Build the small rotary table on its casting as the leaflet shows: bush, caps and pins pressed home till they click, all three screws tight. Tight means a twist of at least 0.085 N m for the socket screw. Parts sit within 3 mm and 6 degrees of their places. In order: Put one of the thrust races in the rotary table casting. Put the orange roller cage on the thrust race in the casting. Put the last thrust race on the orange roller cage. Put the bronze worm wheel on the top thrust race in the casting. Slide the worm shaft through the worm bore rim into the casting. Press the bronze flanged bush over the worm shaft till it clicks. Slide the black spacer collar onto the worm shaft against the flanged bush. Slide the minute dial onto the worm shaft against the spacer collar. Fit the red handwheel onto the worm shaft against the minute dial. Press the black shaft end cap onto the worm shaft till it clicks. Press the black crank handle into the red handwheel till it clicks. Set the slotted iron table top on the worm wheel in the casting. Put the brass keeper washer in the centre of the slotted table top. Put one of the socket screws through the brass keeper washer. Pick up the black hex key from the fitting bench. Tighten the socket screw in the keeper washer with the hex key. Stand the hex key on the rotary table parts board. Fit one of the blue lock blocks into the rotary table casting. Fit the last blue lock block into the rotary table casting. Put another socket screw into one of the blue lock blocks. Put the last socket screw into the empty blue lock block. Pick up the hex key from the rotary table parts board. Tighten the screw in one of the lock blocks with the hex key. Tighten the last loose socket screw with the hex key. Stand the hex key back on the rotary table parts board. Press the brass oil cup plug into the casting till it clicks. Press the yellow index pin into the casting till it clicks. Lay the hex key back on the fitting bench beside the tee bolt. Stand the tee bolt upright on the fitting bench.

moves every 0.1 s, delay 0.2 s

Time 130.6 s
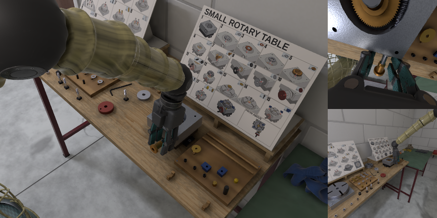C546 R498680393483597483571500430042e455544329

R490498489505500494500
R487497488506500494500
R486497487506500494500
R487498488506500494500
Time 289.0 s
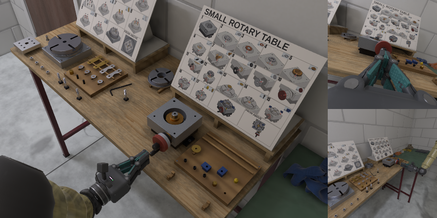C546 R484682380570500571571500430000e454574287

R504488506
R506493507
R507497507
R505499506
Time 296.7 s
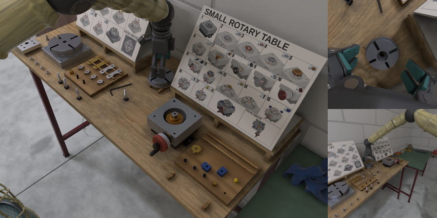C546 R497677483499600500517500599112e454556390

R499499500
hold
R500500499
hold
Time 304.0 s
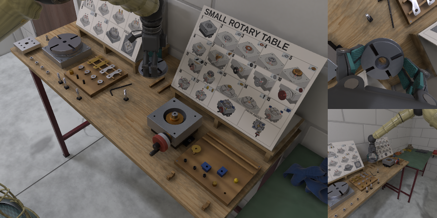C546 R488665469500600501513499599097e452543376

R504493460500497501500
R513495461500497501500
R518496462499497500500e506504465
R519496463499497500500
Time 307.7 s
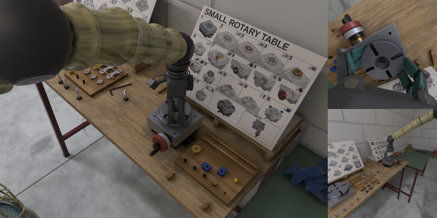C546 R508668417500600500500500600097e456546329

R498498500
R498498500
R499500500
hold
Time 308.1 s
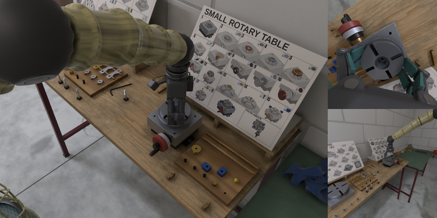C546 R508669417500600500500500600097e456547329

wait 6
R498498501
R498497501
Re501502499
hold
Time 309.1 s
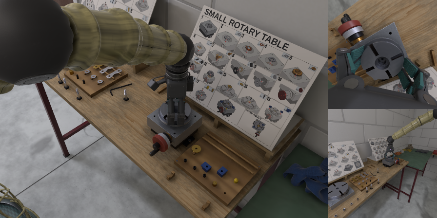C546 R508669417500600500500500600097e456547329

hold
R499495501
R499496500
R499497500
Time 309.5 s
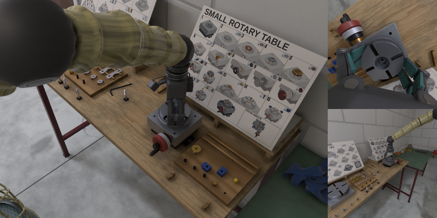C546 R508669417499600500499500600097e457547329

hold
hold
hold
R499495500
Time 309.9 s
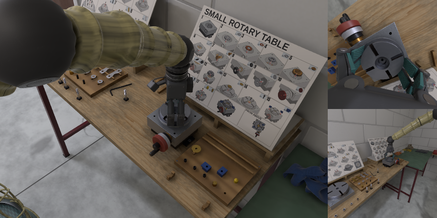C546 R508670417500600500500500600097e457548329

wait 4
R499496500
R499498499
R499499500
R499499501
R499499500
R499498499
R499497500
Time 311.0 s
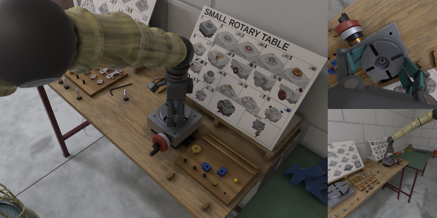C546 R508671417499600500499500600097e457548329

R499497501
hold
hold
hold
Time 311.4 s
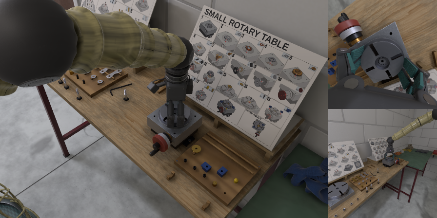C546 R508671417500600500500500600097e457548330

hold
hold
hold
hold
R499499500500500500515
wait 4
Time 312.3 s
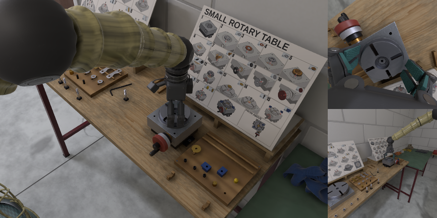C546 R508671417500600500500500600112e457548330

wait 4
R500500500
hold
hold
hold
R499496500
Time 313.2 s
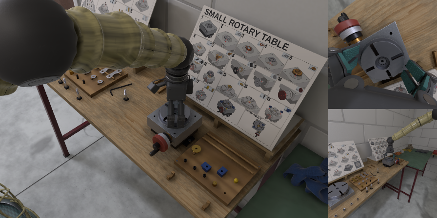C546 R508671417500600500500500600112e457548330

R500491500
R500483500
R500478499500498500460e495495491
R504480493500492500460
R509485487500487500460
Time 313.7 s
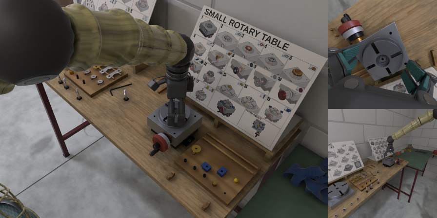C546 R508668417500600500500500600112e456546329

R512491484500484500460
R512495483500483500468e502511481
R512498483500483500500
R511499482499483500500
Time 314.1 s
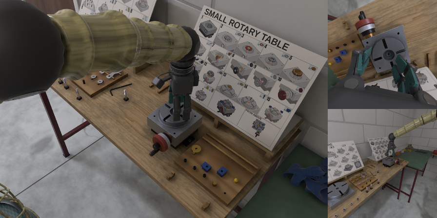C546 R512661412500600500482500598057e455548321

R512502482499483500500e502513484
R513504481500483499500
R514507480500482499500
R513510481500483500500
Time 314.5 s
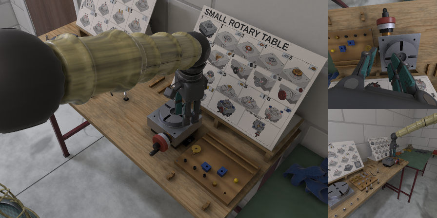C546 R517661404499600500457500590040e456553314

R512514484500485500500
R510518485500487500500e505517490
R505521490499491500500
R502523495499496499500
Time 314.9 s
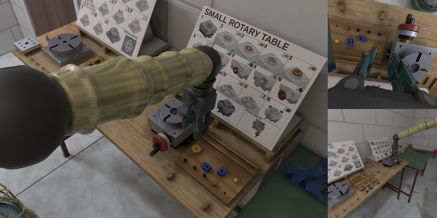C546 R523666396499600501436499577040e457560307

R500522499500499499500e504510503
R498519501
R498513501
R498508502
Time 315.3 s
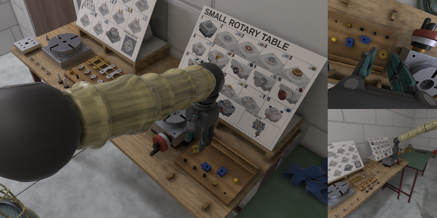C546 R525676393499600500429500571040e460565307

R499504502
hold
hold
hold
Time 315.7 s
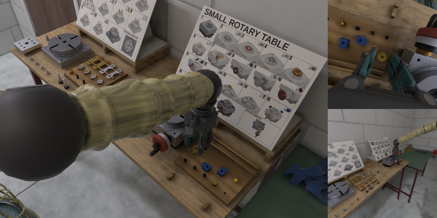C546 R525680393500600500430500571041e460566309

hold
hold
hold
hold
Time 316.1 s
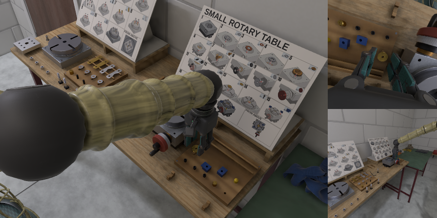C546 R525680393500600500430500571040e461566309

hold
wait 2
R499500500
R499501500
R499504500
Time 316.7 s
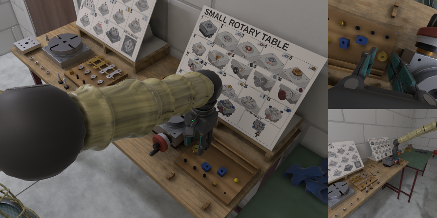C546 R525680393500600500430500571040e461566309

R499506500
R499507501
R500506501
R500504500
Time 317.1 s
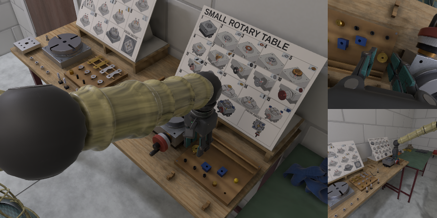C546 R525682393500600500430500571040e461567309

R499502500
R499501500
hold
hold
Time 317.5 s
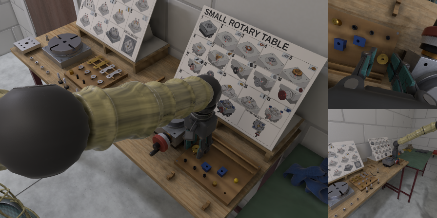C546 R525685393500600500430500571041e461567310

R499499500500500500460
hold
hold
hold
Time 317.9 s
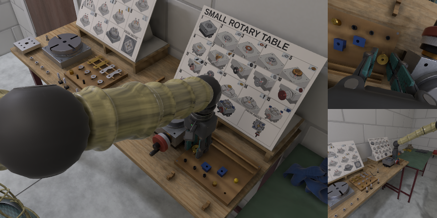C546 R525685393500600500430500571028e461567310

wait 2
R499498501
R499496501
R499494500e499501497
R499492500
R500490500
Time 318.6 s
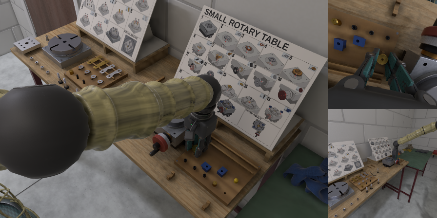C546 R525684393500600500430500571027e461567310

R500490501
R499494501
hold
hold
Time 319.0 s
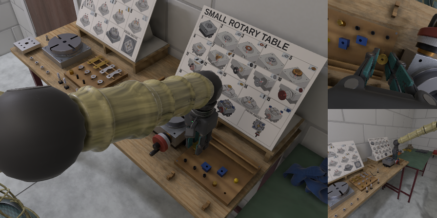C546 R525681393500600500430500571027e460567309

hold
hold
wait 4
R499494500
R499488500
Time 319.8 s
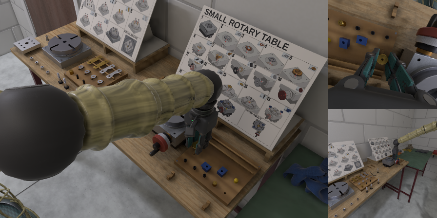C546 R525680393500600500430500571027e460566309

R499479501e497495494
R499472501
R498468502
R496469505
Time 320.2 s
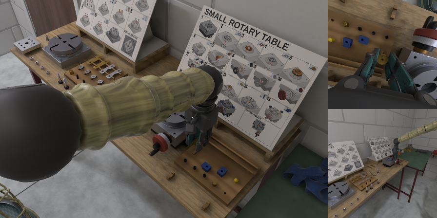C546 R525675393500600500430500571027e459565307

R489476516e497488506
R481486527
R477493534
R477497535e502490522
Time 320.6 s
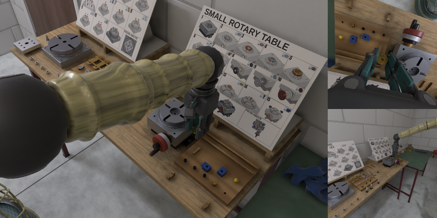C546 R523663396500600500430500571027e457560306

R478499531
R481500526
R484503519
R488504515
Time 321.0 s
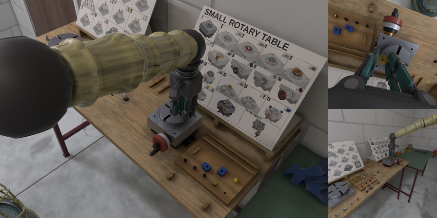C546 R513661411500600500430500571027e458554316

R493505509e502502505
R497506503
R499506500
R499503500
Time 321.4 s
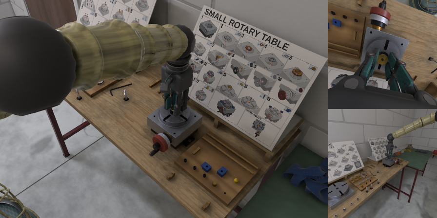C546 R508663417500600500430500571027e458553321

R499501500
hold
hold
hold
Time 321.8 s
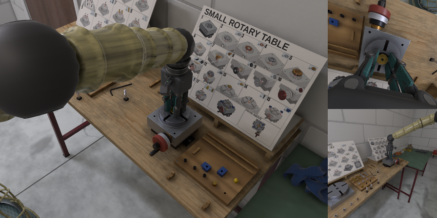C546 R508665417500600500430500571027e459553322

R500499499
hold
R499499500
hold
hold
